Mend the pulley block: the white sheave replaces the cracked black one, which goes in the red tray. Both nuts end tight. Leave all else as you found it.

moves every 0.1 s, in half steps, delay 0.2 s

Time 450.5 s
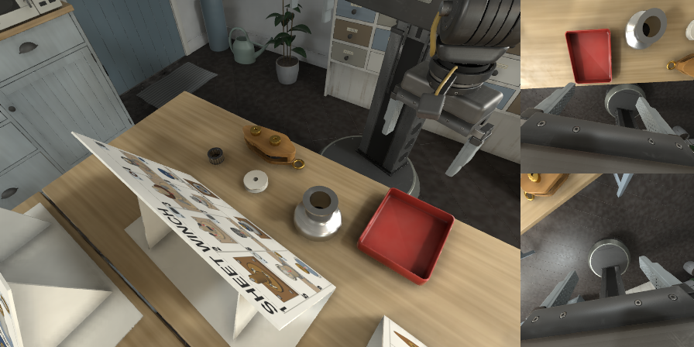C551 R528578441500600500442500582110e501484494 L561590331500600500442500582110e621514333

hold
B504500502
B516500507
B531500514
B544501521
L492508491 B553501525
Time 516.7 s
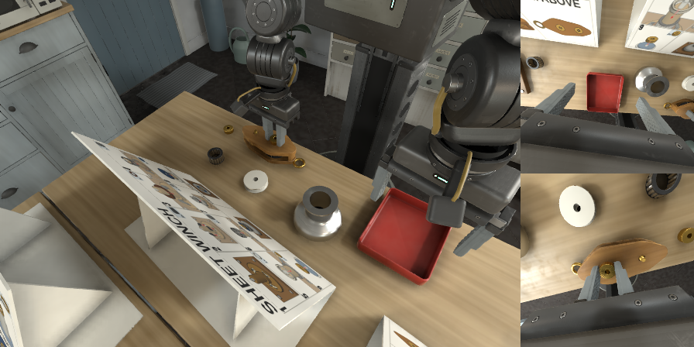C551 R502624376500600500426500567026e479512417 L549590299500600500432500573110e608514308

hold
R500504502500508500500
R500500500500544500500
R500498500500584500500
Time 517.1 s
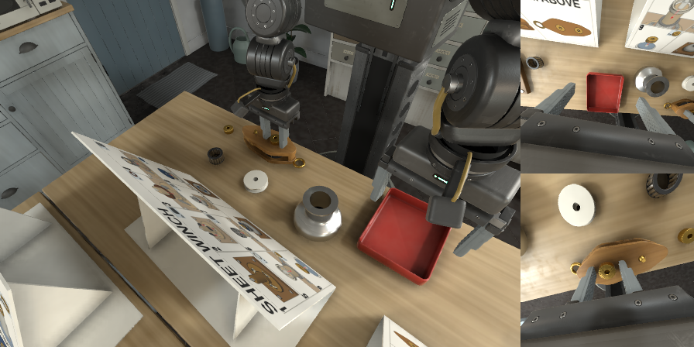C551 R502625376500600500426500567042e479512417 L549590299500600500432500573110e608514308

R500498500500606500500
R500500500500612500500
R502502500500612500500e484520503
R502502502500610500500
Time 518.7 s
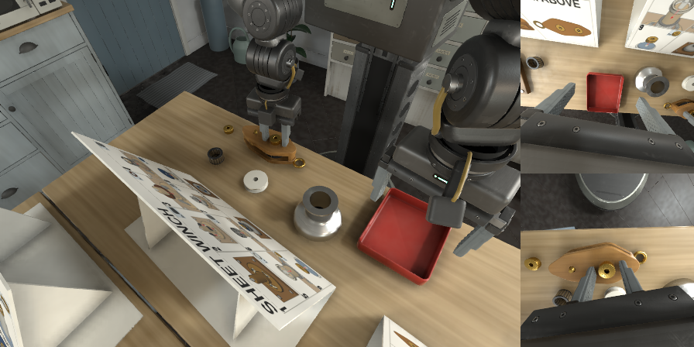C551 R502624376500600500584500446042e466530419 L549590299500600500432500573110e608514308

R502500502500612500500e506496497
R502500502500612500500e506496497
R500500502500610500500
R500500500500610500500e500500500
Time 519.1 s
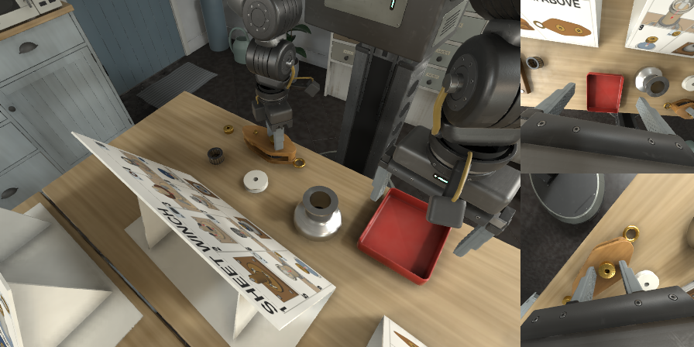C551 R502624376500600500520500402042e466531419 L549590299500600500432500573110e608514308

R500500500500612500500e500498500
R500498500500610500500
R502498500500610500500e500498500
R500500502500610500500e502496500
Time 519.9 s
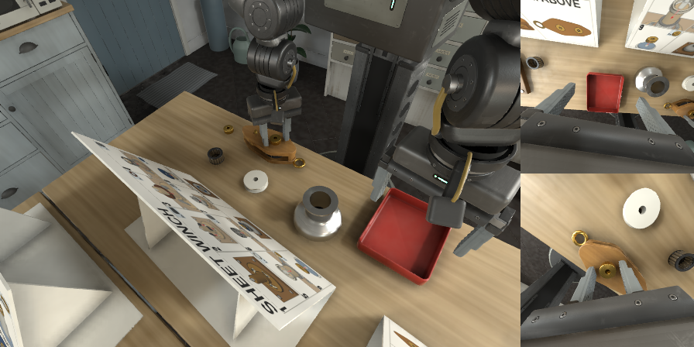C551 R503624376500600500400500492042e466531419 L549590299500600500432500573110e608514308

R500500500500566500500
R500500500500526500500
hold
R500500500500500500460
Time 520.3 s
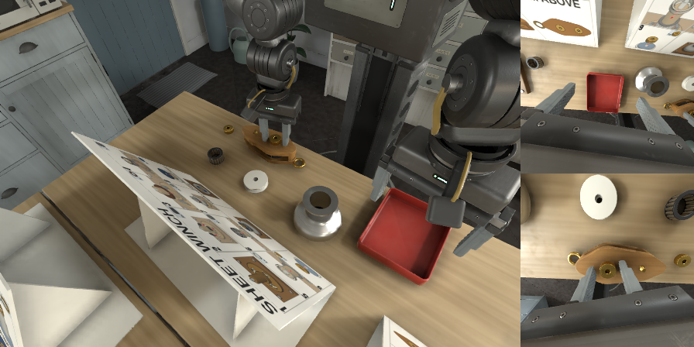C551 R502624376500600500408500540042e465533419 L549590299500600500432500573110e608514308

R500500500500500500460
R500500500500500500460
R500500502500500500462
hold
hold
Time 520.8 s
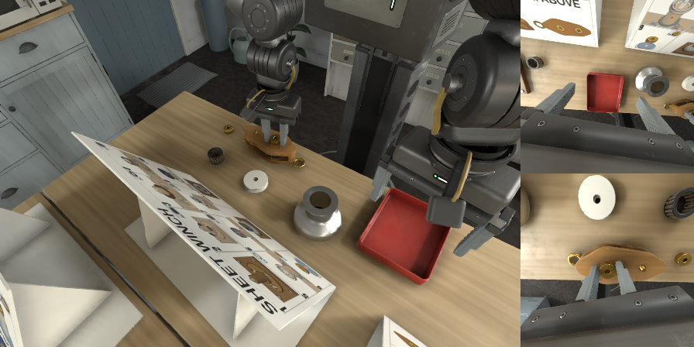C551 R502624376500600500409500541027e465533419 L549590299500600500432500573110e608514308

hold
hold
R500500500500456500500e506482499
R500500500500410500500
R500500500500390500500
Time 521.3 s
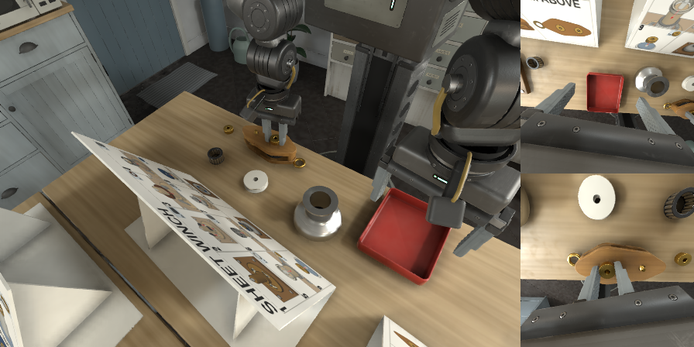C551 R502624376500600500405500531027e466532419 L549590299500600500432500573110e608514308

R500500500500390500500
R498500500500390500500e512474498
R498500502500388500500
R498500502500388500500
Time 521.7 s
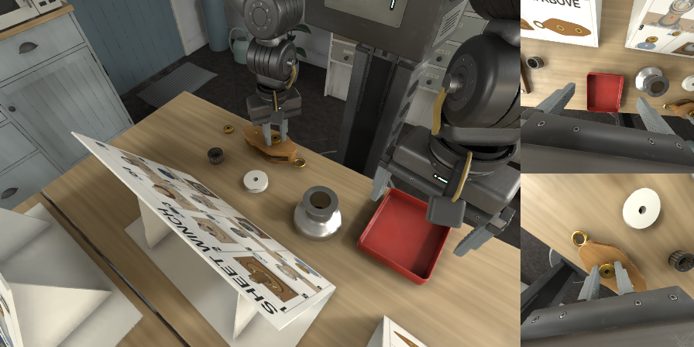C551 R503624376500600500411500454027e468527418 L549590299500600500432500573110e608514308

R498500502500388500500
R498500500500390500500e516474497
R498500500500390500500
R498500500500390500500
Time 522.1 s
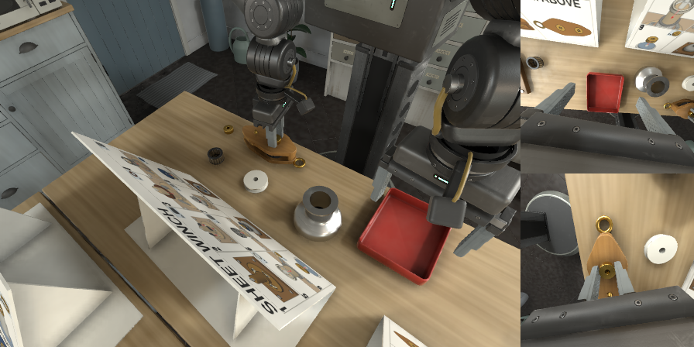C551 R503624376500600500462500408027e469524418 L549590299500600500432500573110e608514308

R498500498500388500500e520474497
R498500498500388500500
R498502498500390502500
R498502500498390502500e508494497
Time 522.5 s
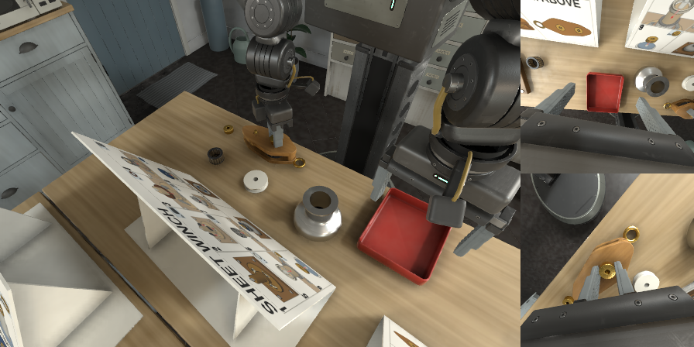C551 R502624376501600500548500412027e474517418 L549590299500600500432500573110e608514308

R500502500498390500500
R500502498500388500500e496504501
R500502498500386500500
R500502500500390500500e496506501
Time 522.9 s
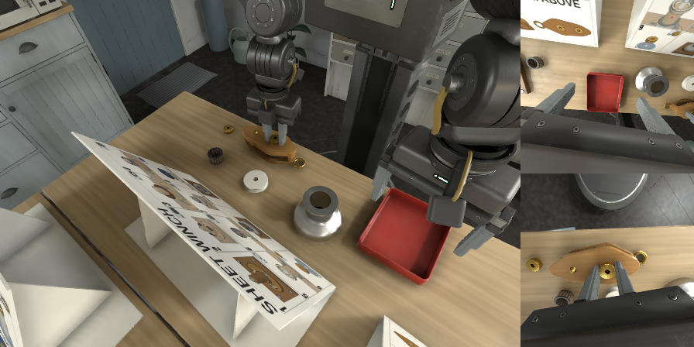C551 R502624376500600500596500473027e475516417 L549590299500600500432500573110e608514308

R500502500500388500500
R500502500500388500500e498502500
R500502500500388500500
R500502500500390500500e498506498
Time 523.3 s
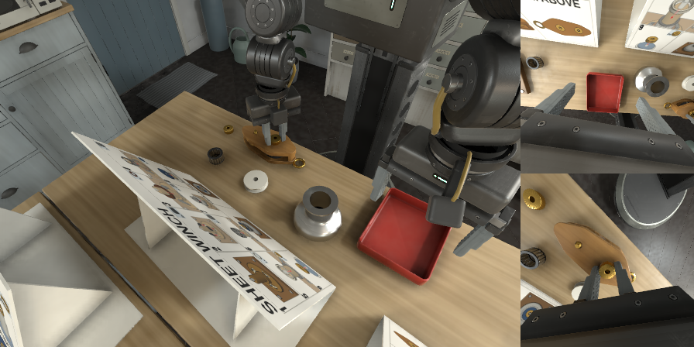C551 R502624376500600500591500542027e475516418 L549590299500600500432500573110e608514308

R500502500500388500500e498506498
R500502500500390500500
R500502500500390500500e502504498
R500504500500388500500
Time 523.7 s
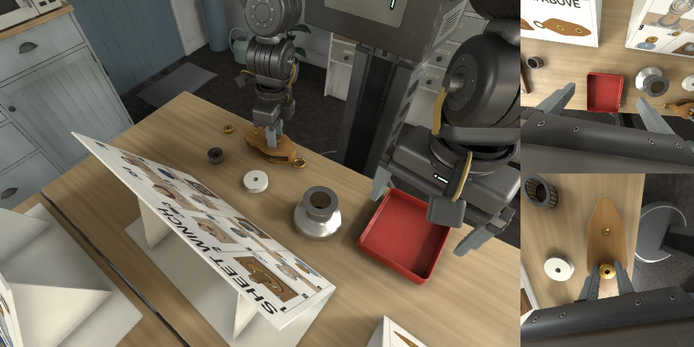C551 R502624376500600500525500597027e475515417 L549590299500600500432500573110e608514308

R502504502500388500500
R502504502500388500500
R502502502500396500500
R502502502500434500500
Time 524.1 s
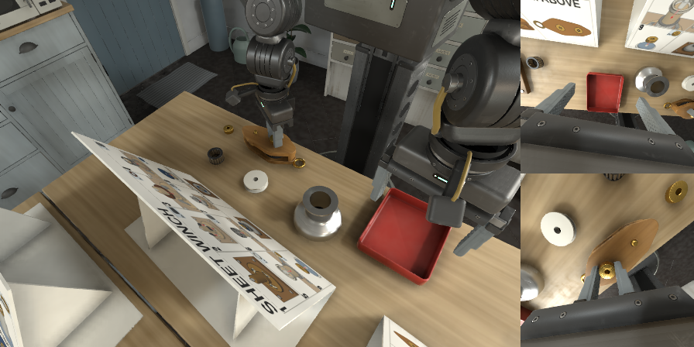C551 R502624376500600500457500590027e476514417 L549590299500600500432500573110e608514308

R502502502500474500500
hold
hold
R502502502500500500515
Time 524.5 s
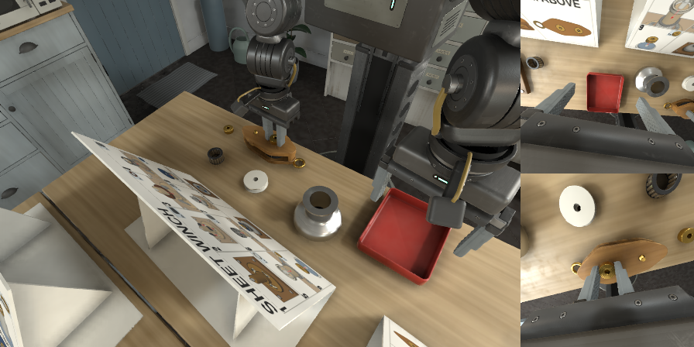C551 R502624376500600500425500567027e479512417 L549590299500600500432500573110e608514308

R500500502
hold
R500500500500508500500
R502500500500544500500
R502498500500586500500
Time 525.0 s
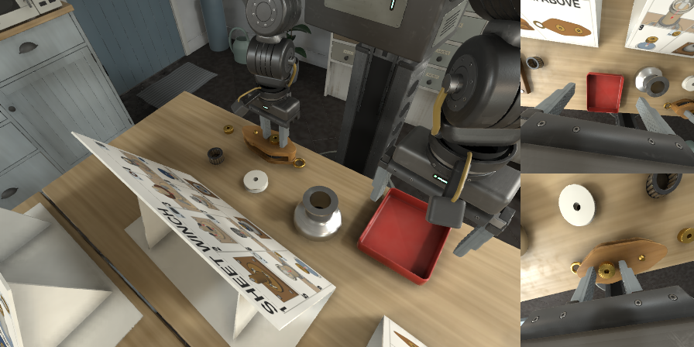C551 R502624376500600500426500568042e479512417 L549590299500600500432500573110e608514308

R500500500500606500500
R498500498500610500500
R498500500500612500500e482520503
R500500502500610500500
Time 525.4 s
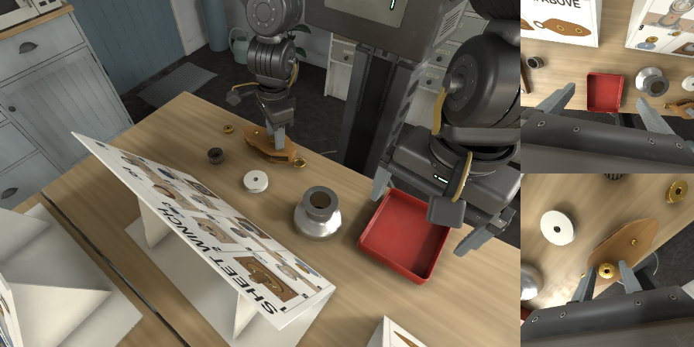C551 R502624376500600500476500597042e476515417 L549590299500600500432500573110e608514308

R500500502500610500500
R500500500500612500500
R500500500500610500500
R500500500500610500500
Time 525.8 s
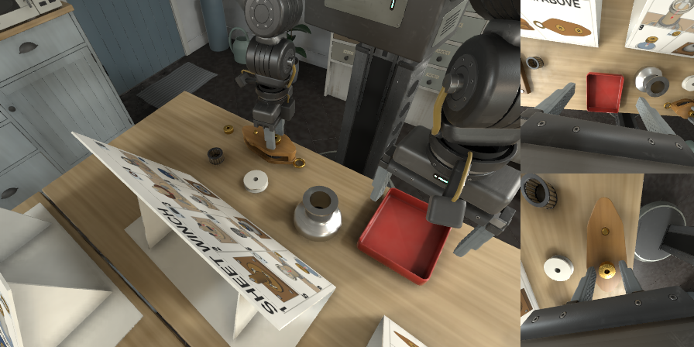C551 R502624376500600500561500579042e471521418 L549590299500600500432500573110e608514308

R500500500500610500500e490518502
R500500500500610500500
R502500500500610500500
R500500500500610502500
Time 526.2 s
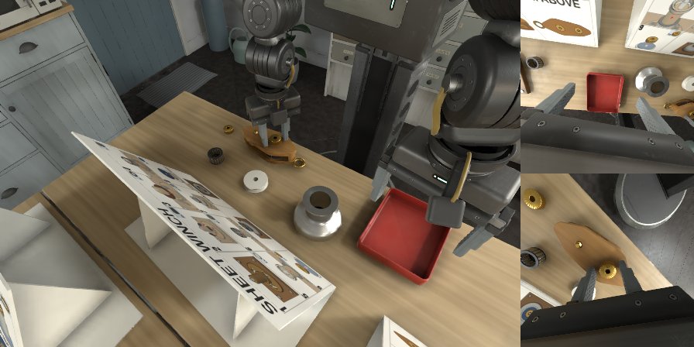C551 R502624376501600500599499512042e468525419 L549590299500600500432500573110e608514308

R498500500500610502500
R500502502500612500500
R500502502500610500500e496508501
R500502500500610500500e502494500
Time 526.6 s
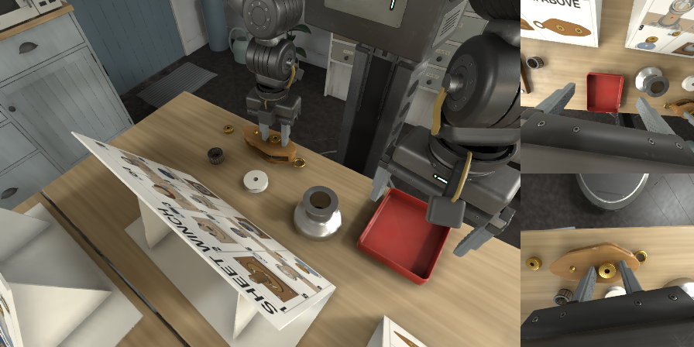C551 R502624376500600500578500438042e466531419 L549590299500600500432500573110e608514308

R500498500500612500500
R500500500500612500500e502496500
R500500500500612500500
R500500500500610500500e506496497
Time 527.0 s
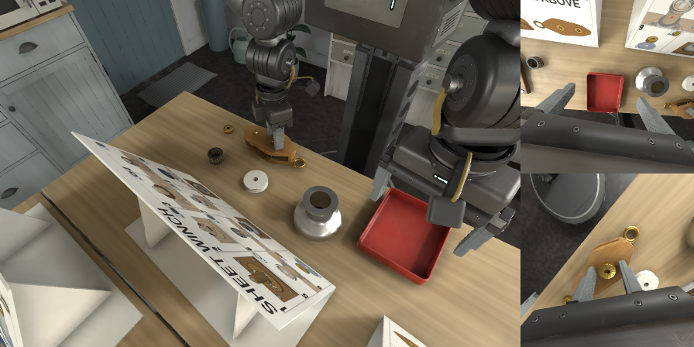C551 R502624376500600500510500401042e466531419 L549590299500600500432500573110e608514308

R502500502500610500500e500500500
R500498500500612500500e500502500
R500500500500612500500e500498500
R498500500500610500500e500498500
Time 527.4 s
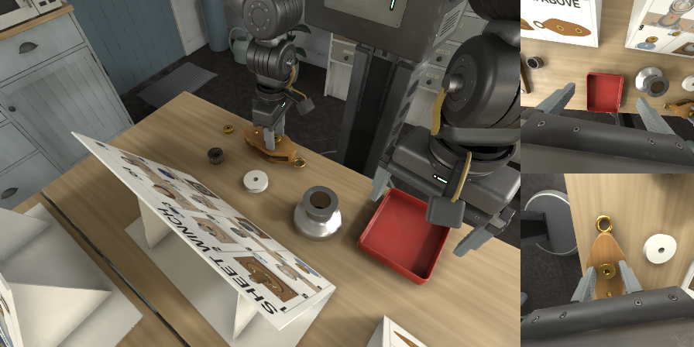C551 R502624376500600500444499417042e466531419 L549590299500600500432500573110e608514308

R500500502500612500500e498502500
R502500502500610498500e500500500
R500500502500612500500
R500500500500602500500e496512501
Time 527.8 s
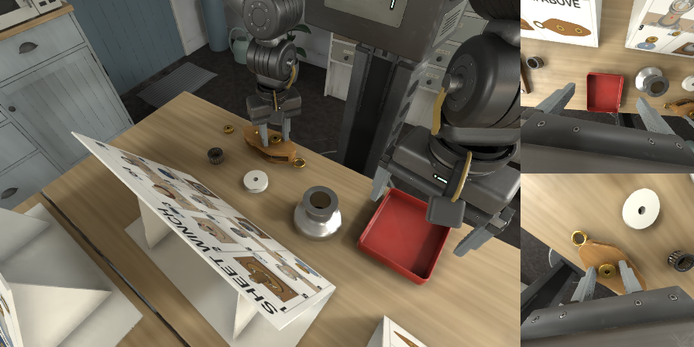C551 R502624376500600500400500492042e466531419 L549590299500600500432500573110e608514308

R500500500500566500500
hold
hold
R500500502500500500460
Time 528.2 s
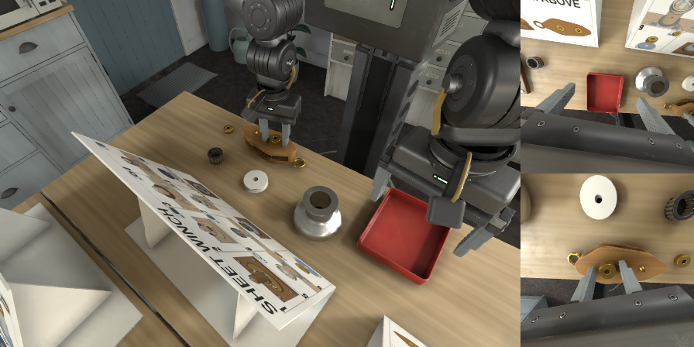C551 R502624376500600500408500540042e466532419 L549590299500600500432500573110e608514308

R500500502500500500460
R500500500500500500461
hold
hold
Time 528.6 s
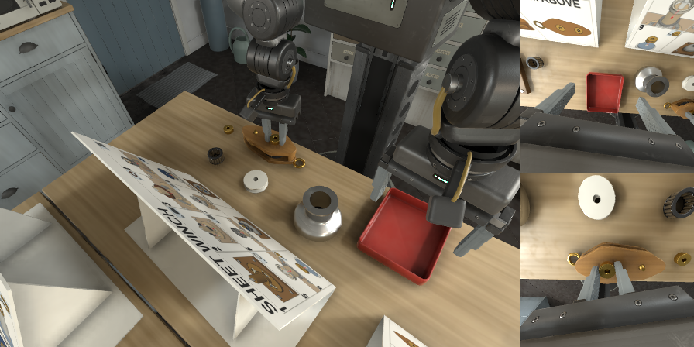C551 R502624376500600500408500540027e466533419 L549590299500600500432500573110e608514308

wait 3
R500500500500456500500
R500500500500412500500
R500500500500390500500e506474501
R500500500500388500500
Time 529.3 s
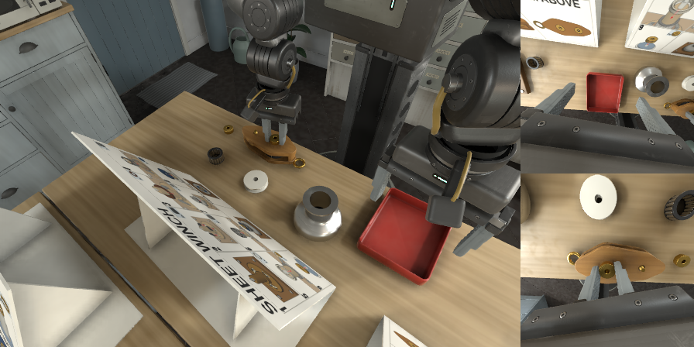C551 R502624376500600500402500521026e466531419 L549590299500600500432500573110e608514308

R500500500500388500500
R500500498500388500500e514474498
R500500498500388500500
R502500498500390500500
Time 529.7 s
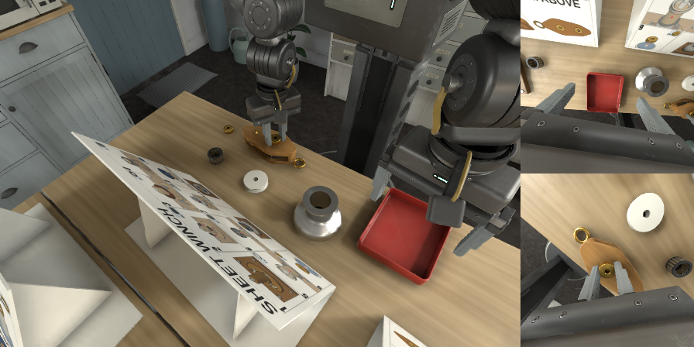C551 R502624376500600500416500445026e468526419 L549590299500600500432500573110e608514308

R500500500500390500500e517476495
R500500500500388500500
R500500500500388500500
R500502500500388500500
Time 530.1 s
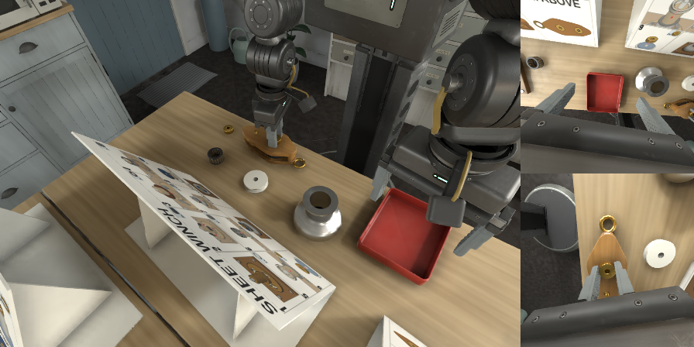C551 R502624376500600500471500404026e470522418 L549590299500600500432500573110e608514308

R500502500500390500500e522472496
R500502500500388500500
R500502502500388502500e506494499
R500500502500388500500
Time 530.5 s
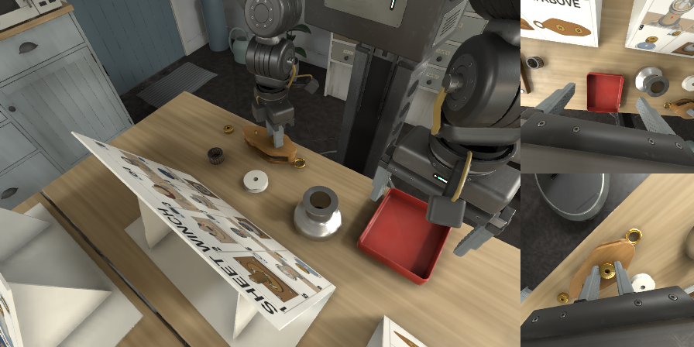C551 R502624376501600500556500417026e475516417 L549590299500600500432500573110e608514308

R500500502500390500500e496502501
R500500502500390500500
R498500502500390500500e496504501
R498500502500390500500
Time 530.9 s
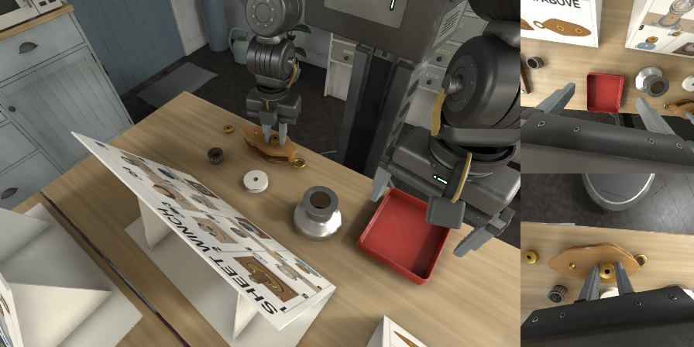C551 R502624376500600500599500483026e475516417 L549590299500600500432500573110e608514308

R498500502500388500500e500502500
R500500502500390500500e500500500
R500500502500388500500e496504501
R498500502500390500500e498502500
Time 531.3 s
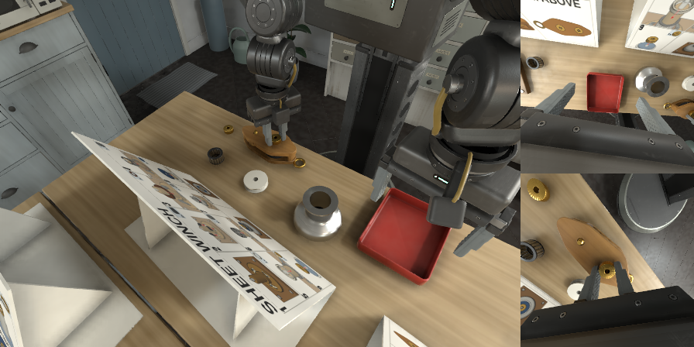C551 R502624376500600500581500559026e475516417 L549590299500600500432500573110e608514308

R498500502500388500500
R498500502500388500500e500500500
R498500500500388500500
R498502500500390500500
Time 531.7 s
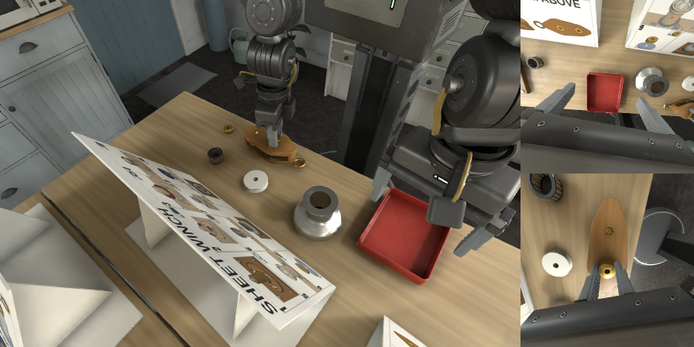C551 R503624376500600500525500597026e475515417 L549590299500600500432500573110e608514308

R500502500500390500500
R500502500500396500500
R500502500500434500500
R500502500500472500500
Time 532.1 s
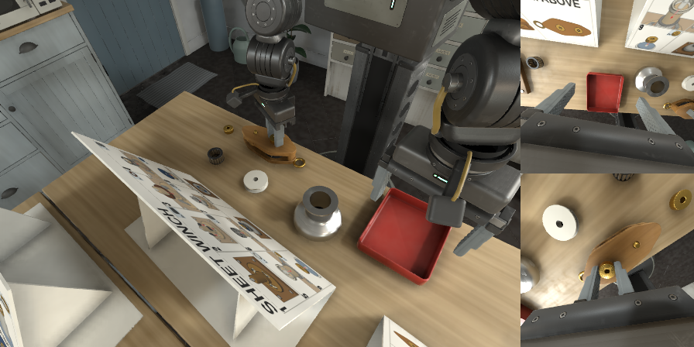C551 R503624376500600500441500581026e478512417 L549590299500600500432500573110e608514308

hold
hold
R500500500500502500516
hold
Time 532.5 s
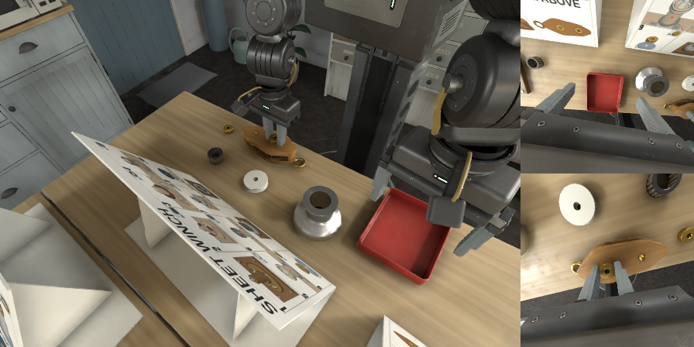C551 R503624376500600500425500566026e479512417 L549590299500600500432500573110e608514308

hold
R500498500500508500500
R500498500500544500500
R500500500500584500500
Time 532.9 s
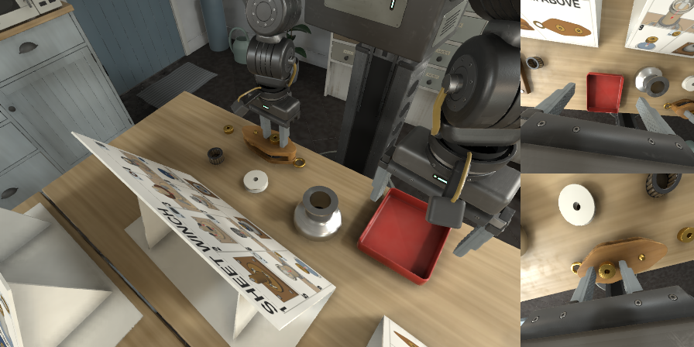C551 R502624376500600500426500567042e479512417 L549590299500600500432500573110e608514308

R500500498500606500500
R500500498500610500500
R500500500500612500500
R498500502500610500500e486518502
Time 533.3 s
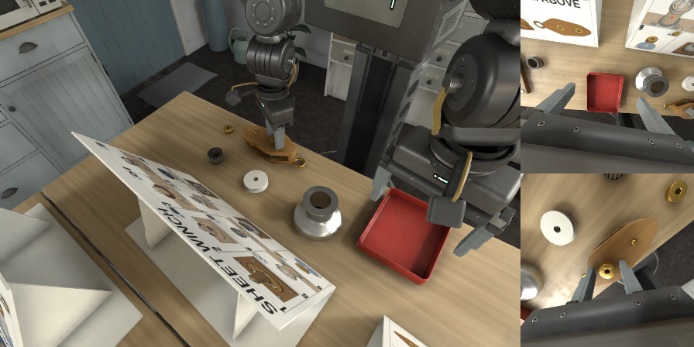C551 R502624376500600500485500599042e475516417 L549590299500600500432500573110e608514308

R498500500500610502500
R500500500500610500500
R502500500500612500500
R500500500500612500500
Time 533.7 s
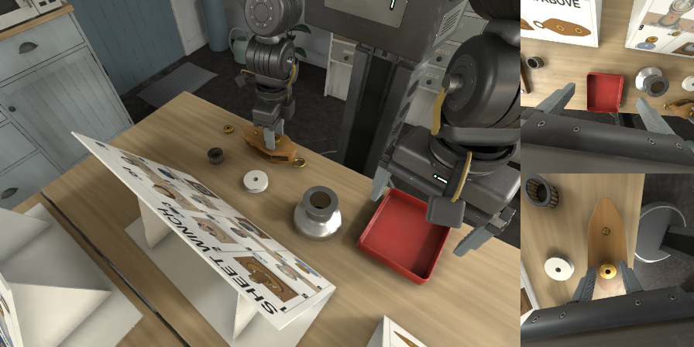C551 R502624376500600501552500585042e472519418 L549590299500600500432500573110e608514308

R500500502500610500500
R500500502500610500500
R502500502500610502500
R500500500500612502500e494518499
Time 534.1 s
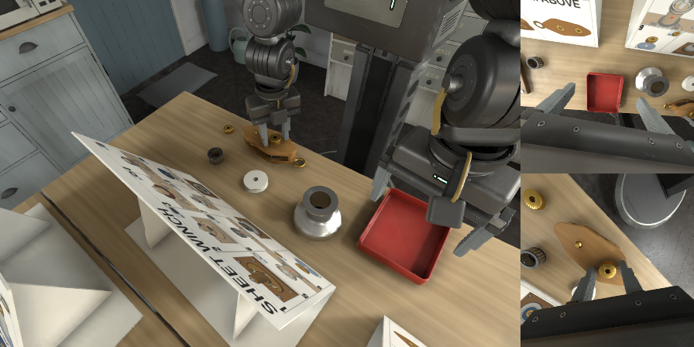C551 R502624376501600500599499513042e468526419 L549590299500600500432500573110e608514308

R500500500500610500500
R500500500500610500500
R500502502500610500500e496512501
R500500500500612500500e502498500
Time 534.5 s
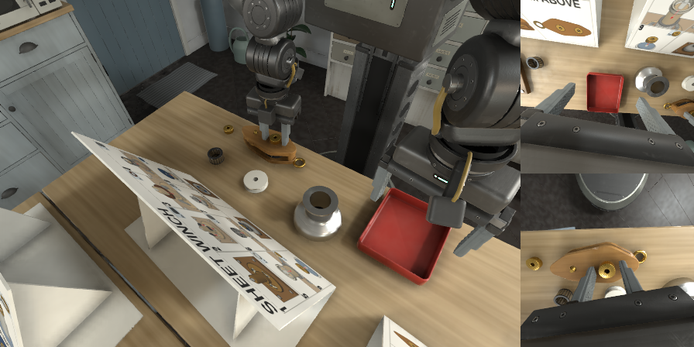C551 R502624376500600500579500438042e466530419 L549590299500600500432500573110e608514308

R500498500500612500500
R500500500500612500500e502496500
R498502500500612500500
R500500500500610500500e506494497
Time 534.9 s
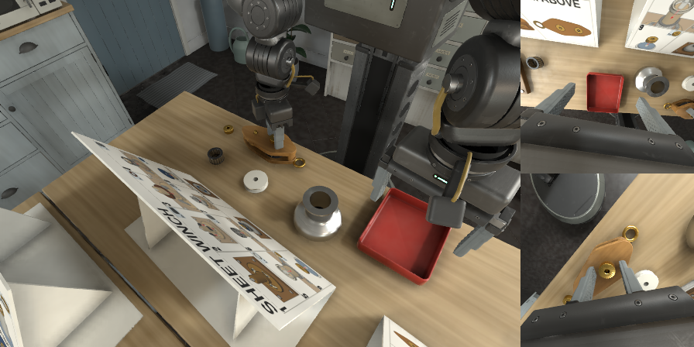C551 R502624376500600500520500402042e466531419 L549590299500600500432500573110e608514308

R502500502500610500500e506494497
R500498500500610500500
R500498500500612500500e500500500
R500500500500612500500e500498500
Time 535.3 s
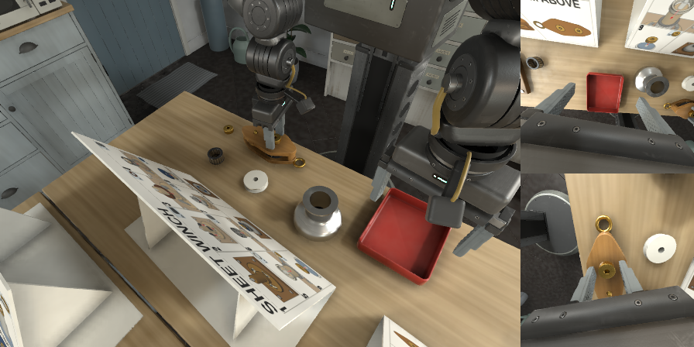C551 R502624376500600500436499423042e466531419 L549590299500600500432500573110e608514308

R500500500500610500500e500500500
R502500502500610498500e502498500
R500500502500610500500
R500498500500604500500
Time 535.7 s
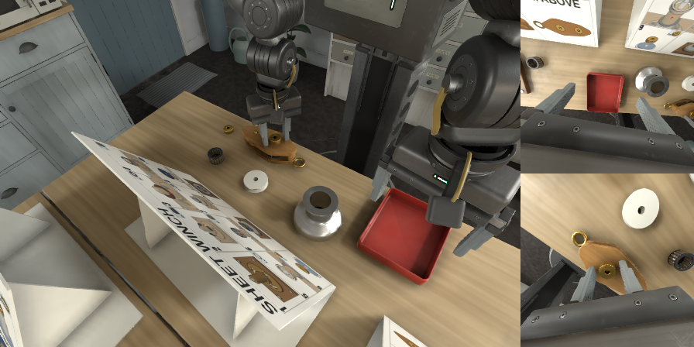C551 R502624376500600500400500492042e466530419 L549590299500600500432500573110e608514308

R500500500500566500500
R500500500500526500500
hold
R500498500500500500460
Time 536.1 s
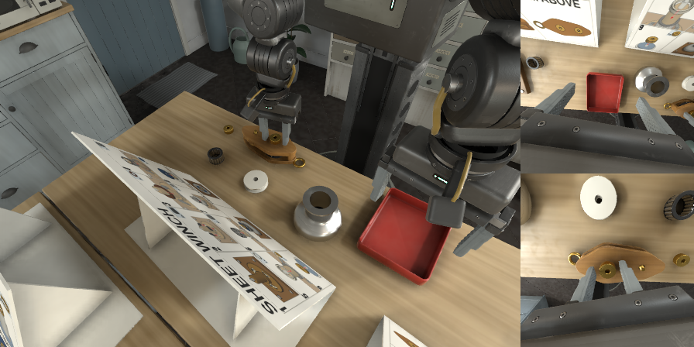C551 R502624376500600500408500540042e465533419 L549590299500600500432500573110e608514308

R500498500500500500460
R500500500500500500460
R500500502500500500460
hold
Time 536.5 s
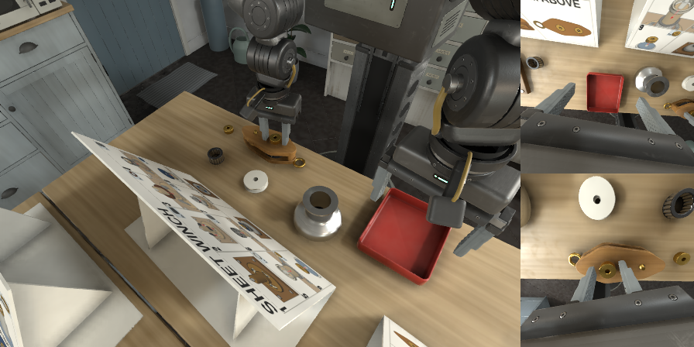C551 R502624376499600500409499541027e465533419 L549590299500600500432500573110e608514308

R500500500
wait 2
R500500500500454498500e506484499
R500500500500410498500
R500500500500390500500
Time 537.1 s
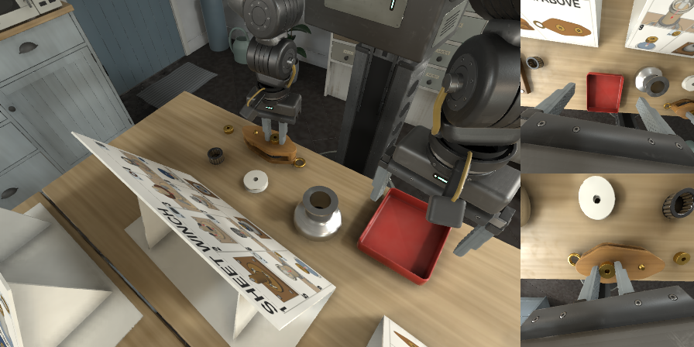C551 R502624376500600500408500539027e466532419 L549590299500600500432500573110e608514308

R500500502500390500500
R500502502500390500500e512474498
R500502502500388500500
R498502500500388500500
